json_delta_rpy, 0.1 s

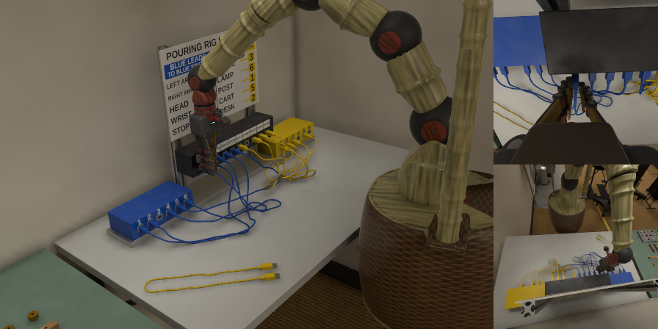R 677 -25 152, 0 -1 -100, -27 -96 1, 14. Base. Camera -66 1212 864, 40 -80 -44, -90 -42 -6

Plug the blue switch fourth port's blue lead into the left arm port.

{"arm": {"position": {"x": 1.0, "y": 0.1, "z": 0.1}, "grip": 0.06}}
